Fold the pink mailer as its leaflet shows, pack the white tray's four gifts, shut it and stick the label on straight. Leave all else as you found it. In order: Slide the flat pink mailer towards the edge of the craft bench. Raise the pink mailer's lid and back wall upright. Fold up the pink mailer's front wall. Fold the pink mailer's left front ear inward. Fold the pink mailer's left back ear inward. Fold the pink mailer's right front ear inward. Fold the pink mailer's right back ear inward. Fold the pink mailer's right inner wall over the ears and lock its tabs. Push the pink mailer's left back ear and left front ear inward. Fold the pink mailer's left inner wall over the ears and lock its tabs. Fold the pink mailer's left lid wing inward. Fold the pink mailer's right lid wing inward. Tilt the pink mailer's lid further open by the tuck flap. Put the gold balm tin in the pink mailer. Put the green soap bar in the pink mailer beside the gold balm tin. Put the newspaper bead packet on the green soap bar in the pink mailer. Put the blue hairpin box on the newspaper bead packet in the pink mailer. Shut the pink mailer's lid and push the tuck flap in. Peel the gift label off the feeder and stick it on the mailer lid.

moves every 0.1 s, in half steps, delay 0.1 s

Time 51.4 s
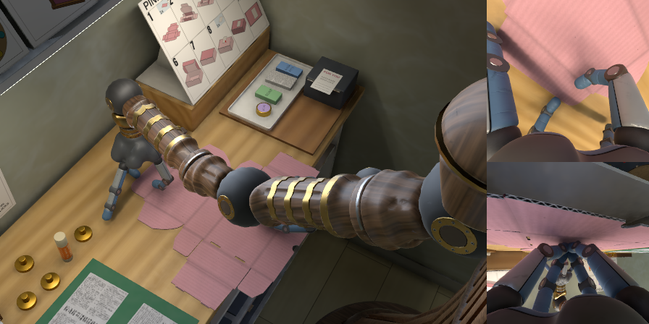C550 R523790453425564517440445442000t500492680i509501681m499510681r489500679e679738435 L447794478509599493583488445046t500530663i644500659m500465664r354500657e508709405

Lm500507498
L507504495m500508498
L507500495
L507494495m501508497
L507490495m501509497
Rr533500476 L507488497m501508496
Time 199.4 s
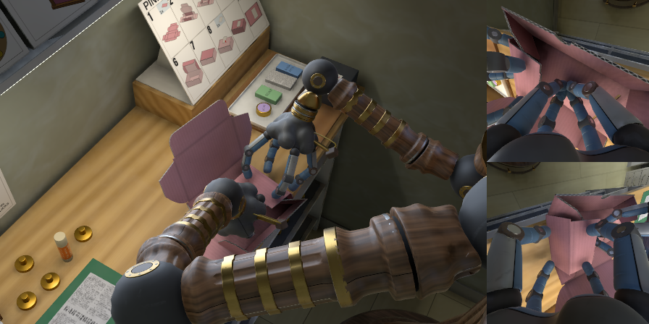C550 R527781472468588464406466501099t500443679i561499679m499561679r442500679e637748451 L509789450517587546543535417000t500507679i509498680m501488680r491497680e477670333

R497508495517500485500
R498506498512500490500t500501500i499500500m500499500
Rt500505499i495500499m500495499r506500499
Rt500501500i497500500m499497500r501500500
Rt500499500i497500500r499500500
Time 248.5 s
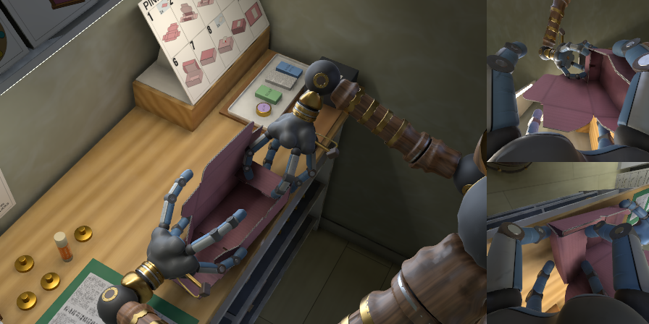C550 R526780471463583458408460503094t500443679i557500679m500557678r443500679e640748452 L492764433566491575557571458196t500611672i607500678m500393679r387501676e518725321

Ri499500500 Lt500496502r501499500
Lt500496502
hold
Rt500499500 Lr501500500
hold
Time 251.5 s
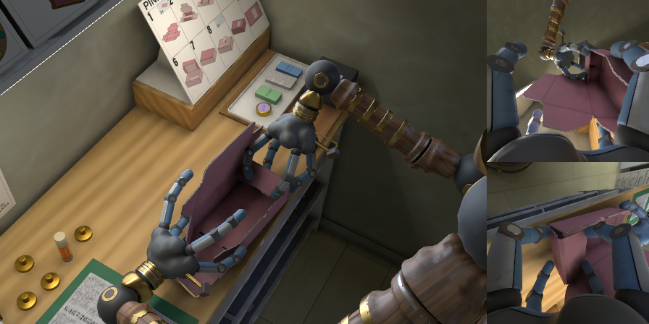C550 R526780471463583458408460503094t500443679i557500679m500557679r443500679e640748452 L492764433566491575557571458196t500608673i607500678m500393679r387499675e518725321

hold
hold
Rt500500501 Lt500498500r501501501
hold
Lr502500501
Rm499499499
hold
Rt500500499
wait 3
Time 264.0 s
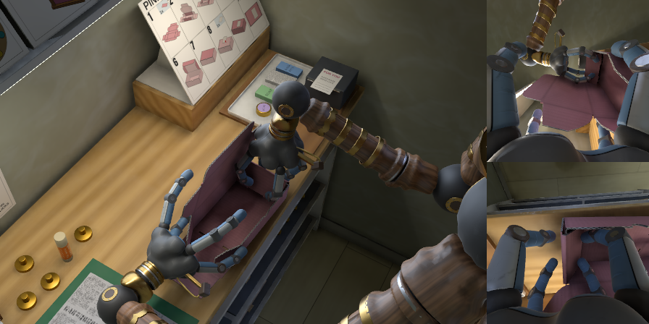C550 R524784475488599500402489481069t500455678i545503677m500543677r455500677e625746442 L492764433566491575557571458196t500609673i607500678m500393679r387499675e518725321

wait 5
Lr502502502
Lt500497501
Lr502502502
hold
Lr502502501
hold
hold
Lt500497500r503502500
hold
hold
Lt500497501
hold
Lt500496501
R505502503504500499500
R507502506507500497500
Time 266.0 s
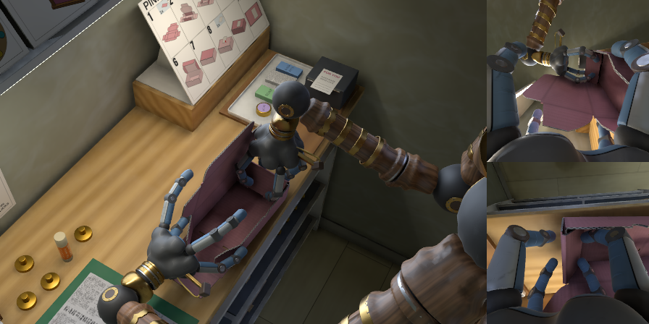C550 R524784475488599501402489481069t500455678i545503677m500543677r455500677e625746442 L492764433566491575557571458196t500609673i607500678m500393679r387499676e518725321

R505500505
hold
Lt500496502
hold
hold
Lt500496501
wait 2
Lt500497501
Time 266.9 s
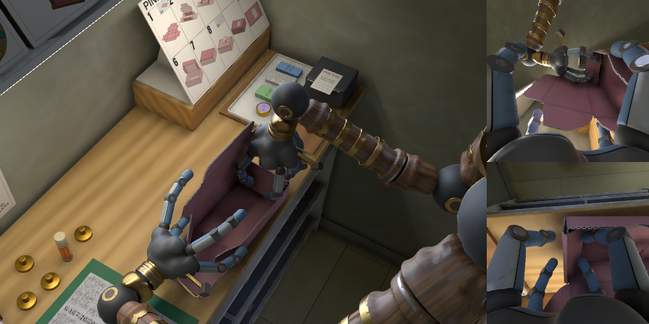C550 R524784476490599503402490481069t500455678i546503677m500543677r455500677e625746441 L492764433566491575557571458196t500609674i607500678m500393679r387499676e518725321

hold
Lr503502502
hold
Lt500497500
hold
Lt500498500
hold
Lt500497501
Lr503501501
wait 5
Lr504501500
hold
Lt500496501
hold
hold
hold
R502500502506498501500t500499500m500501500
R499498506510498502500t500497501i502497501m500504501r497500501 Lr503502502
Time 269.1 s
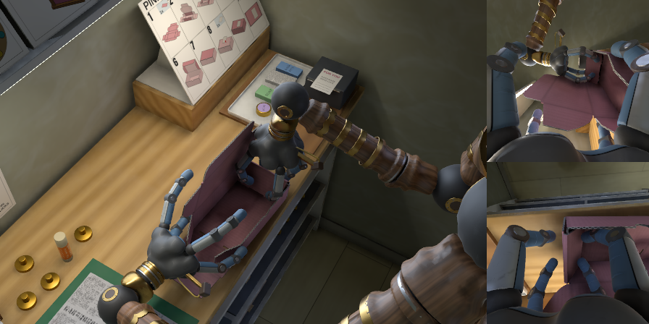C550 R524784476490599503402490481069t500455678i546503677m500543677r455500677e625746441 L492764433566491575557570458196t500609673i607500678m500393679r387499675e518725321

R501498504508500502500t500495501i505497501m500507502r494500501
Rt500495501i505498501m500507502r494500501 Lr503502502
R502500500i505498501
Rt500502500i502498501m500499500r502500501
Rt500504499i495498499m500493498r505500499
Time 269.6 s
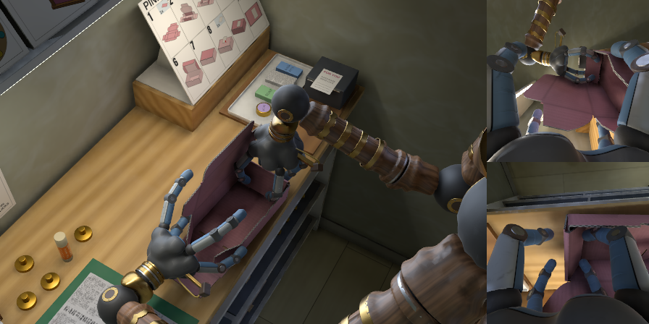C550 R524784477489599507402490481082t500449679i550502678m500551679r449500678e625746442 L492764433566491575557571458196t500609673i607500678m500393679r387499676e518725321

R504500499t500506498i492498498m500491497r508500498
R506500499t500504499m500493498
R506502499r503500499
Rm500499500
R504502499i498498500
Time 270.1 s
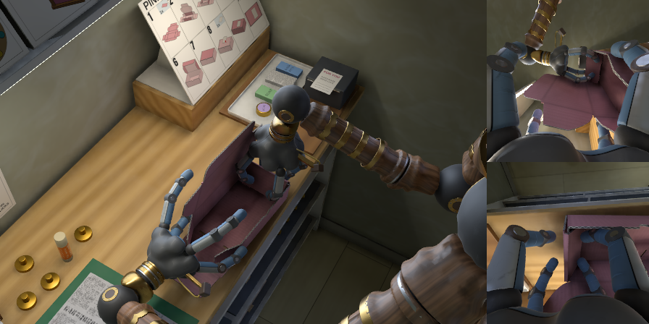C550 R524784477489599507402490481067t500455677i544502677m500542676r457500677e626746442 L492764433566491575557571458196t500608673i607500678m500393679r387499676e518725321

Lr502502501
hold
hold
hold
hold
hold
hold
hold
hold
hold
Lr502502500
hold
hold
hold
hold
Lr502502501
hold
hold
hold
hold
hold
hold
hold
hold
Lr502501501
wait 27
R504500499
hold
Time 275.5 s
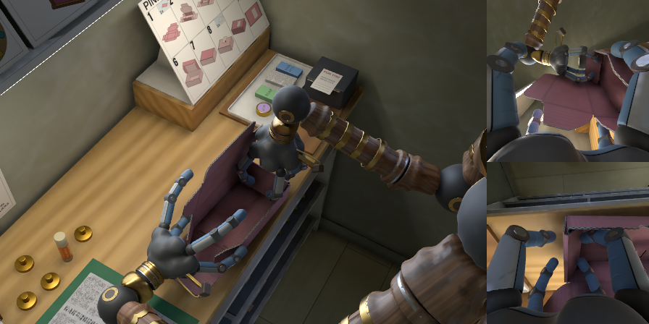C550 R524785476489599507402491481067t500455677i543502677m500542676r457500677e626746442 L492764433566491575557571458196t500608673i607500678m500393679r387499676e518725321

hold
hold
hold
hold
hold
hold
hold
hold
hold
hold
hold
hold
R502502500
hold
hold
hold
Lr502501501
hold
hold
hold
hold
hold
hold
hold
Lr502501500
hold
hold
hold
hold
hold
Lr502501501
hold
hold
hold
hold
hold
hold
Lr502501501
hold
hold
hold
hold
hold
hold
hold
hold
hold
hold
hold
R504500501
hold
Lr502501501
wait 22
Lr502502501
hold
hold
hold
hold
hold
hold
hold
hold
hold
Lr502501500
hold
hold
hold
hold
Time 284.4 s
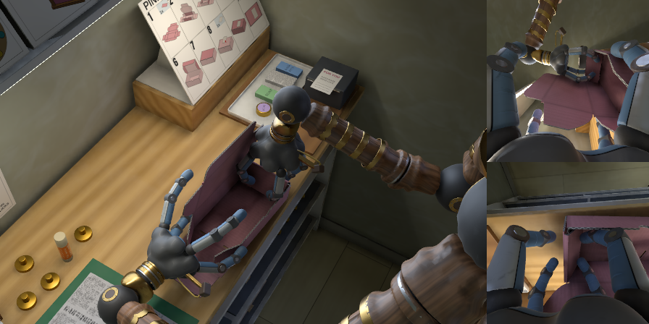C550 R524785476489599507402490481067t500455677i543502677m500542676r457500677e627747442 L492764433566491575557571458196t500608673i607500678m500393679r387499676e518725321

hold
hold
hold
hold
hold
Lr502501501
hold
hold
hold
Lr502502501
hold
hold
hold
hold
hold
hold
hold
Lr502501501
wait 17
R502502500
R502504500
R502506500 Lr503501501
R502506498
hold
hold
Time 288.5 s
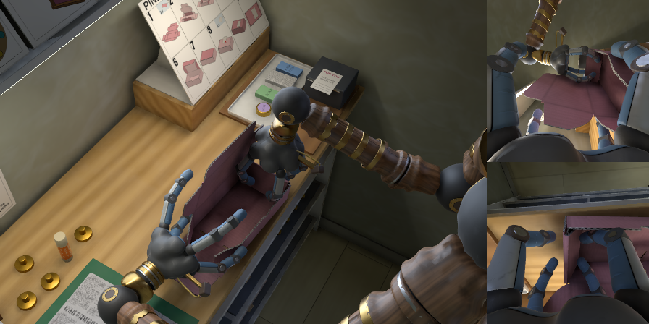C550 R524786476489599507402490481067t500455677i542502677m500542676r457500677e627747442 L492764433566491575557571458196t500608673i607500678m500393679r387499676e518725321

R504502501
hold
hold
Lr502502501
hold
hold
hold
hold
Lr503502501
hold
hold
hold
hold
Lr503502500
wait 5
Lr502503502
hold
hold
hold
Lr503502501
hold
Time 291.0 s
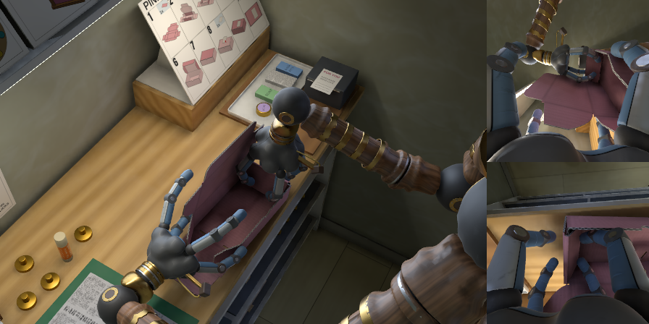C550 R524786476489599507402490481067t500455677i542502677m500542676r457500677e627747442 L492764433566491575557571458196t500608673i607500678m500393679r387499676e518725321

hold
Lr503502501
hold
R502498500500498502500t500499500i501498500m500501500r499500500
R499490504495498503500t500494501i507498501m500506502r494500501
R498482510489498504500t500489501i513498502m500514502r488500502
R498484512483496503500t500487501i515498502m500516502r486500502 Lt500497501
R498488510483496505500i512498501 Lr503501501
R501492506487498503500i509498500
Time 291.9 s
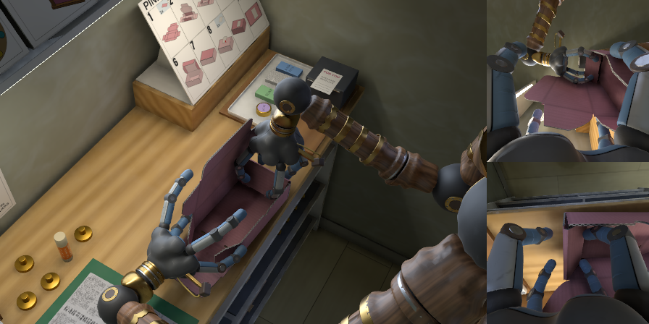C550 R523783477487599499403487480088t500445678i553501679m500553678r446500679e624746442 L492764433566491575557571458195t500607674i607500678m500393679r387500676e518725321

R502494502493500503500i506498500m500504500
hold
hold
Ri501499500 Lt500498500
Lt500499500
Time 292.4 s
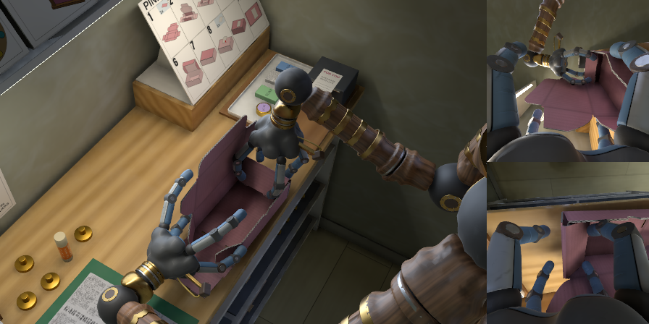C550 R523782478485599492403484481099t500441679i562500679m501560679r442500679e623746442 L492764433566491575557571458195t500607674i607500678m500393679r387499676e518725321

Ri500499500m499501500
Ri499499500
hold
Ri498499500
hold
Ri498499500m499500500
Ri498499500
Ri498499500
Ri498499500 Lr503500501
Ri498499500m500499500
Ri498499500 Lr503500500
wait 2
Ri498500500 Lr502500501
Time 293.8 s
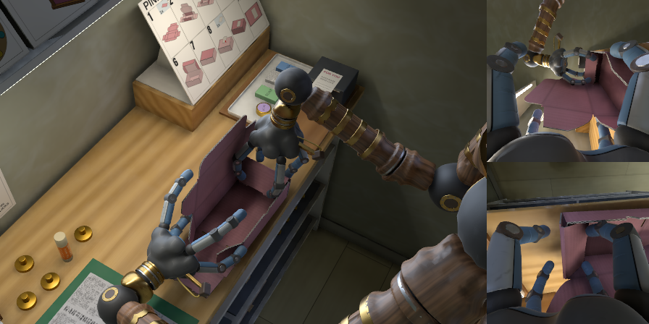C550 R523782478485599492403484481099t500441679i559500679m499559679r442500679e623746442 L492764433566491575557570458195t500607674i607500678m500393679r388499675e518725321

Lr501500501
hold
R502500500
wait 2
Ri499500499
Lr502501501
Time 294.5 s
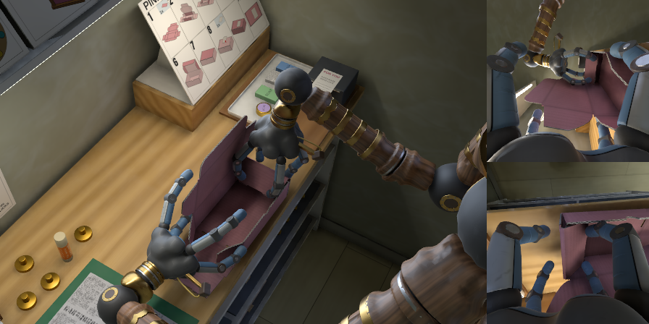C550 R523782478485599492403484481099t500441679i558500679m499559679r442500679e623746442 L492764433566491575557571458195t500607674i607500678m500393679r387499676e518725321

hold
hold
R504502501502500498500t500503500i497500500m501496500r503500500
R506504501507500497500t500505500i494500500m501493499r507500499
R506504499507500495500t500512498i483500497m500482496r518500496 Lt500499500r501500501
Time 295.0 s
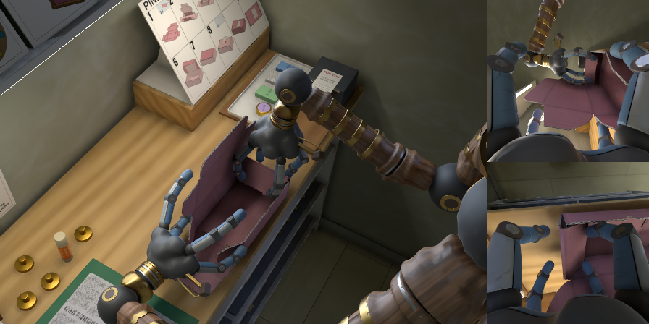C550 R523782478486599493403484481097t500441679i558500678m500559679r442500679e623746442 L492764433566491575557571458195t500607674i607500678m500393679r387499676e518725321

R506504499507500495500t500514496i479499494m500479494r521500494
R504504499509500498500t500520494i472499491m500473491r527500491
R504504499506502499500t500517495i477499493m500479493r522500493 Lt500512496i503500500m500496500r498500501
R504502499506502499500t500514496i484500495m500484495r516500494 Lt500519492i506500498m500493498r496501499
R504502499507500497500m499492498r511501496 Lt500517493i507500498m500494498r496501499
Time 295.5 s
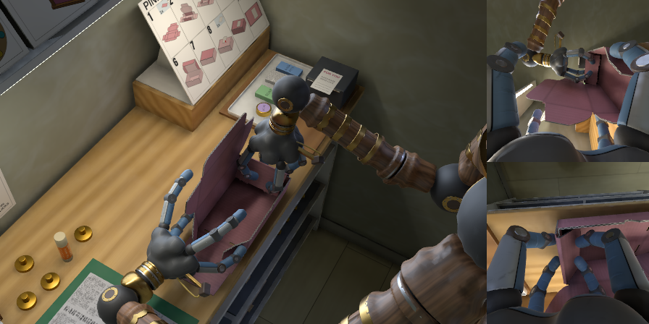C550 R524784478489599500403489481045t500464673i529500671m501529671r470499671e624746442 L492764433566491575557571458196t500609673i608500678m500392678r387499677e518725321

R506502499t500509499i491499499m498491499r512502497 Lt500508497i510500495m500491495r493501496
R506502499502500498500t500508499i492499499m498491499r512502497 Lt500505498i509500495m500492495r494500496
R506502501502500500500t500507498i492498498m498490497r513502495 Lt500502500i506500496
R506506501502500500500i492498496 Lt500501501
R506508499504500499500i492499496m499491495r510501495 Lt500499502
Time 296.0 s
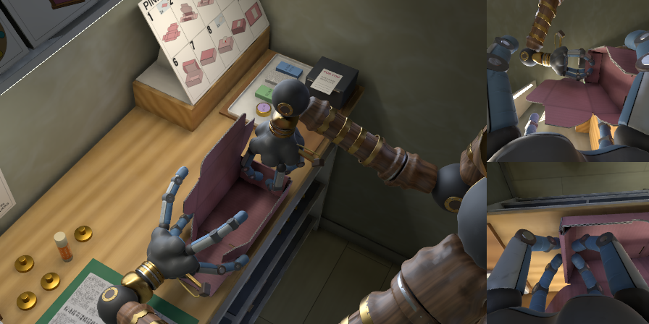C550 R525784478489599503402490480030t500473673i522501671m501522672r477499672e625746442 L492764433566491575557571458196t500628666i620500673m500380673r379500673e518725321

Ri491499495r511501494 Lt500497503
R508508500t500506497i490498495m498490494r513501493 Lt500496503
R508508502502502498500 Lt500496503
Rm498490494 Lt500496503
hold
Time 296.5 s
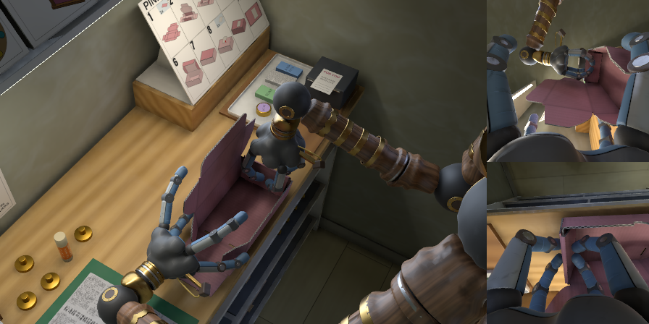C550 R525784478490599506402491480027t500475672i521503670m502521671r478499671e626746442 L492764433566491575557571458196t500624670i621500672m500379672r379500672e518725321

hold
hold
L509494498500498502500t500506496i506500496m500494496r494500496e502498490
L515490495500496502500t500511491i512500492m500488492r488500492e510502480
R506506501502500500500 L515492497500494500500t500512489i514500491m500486491r487500491
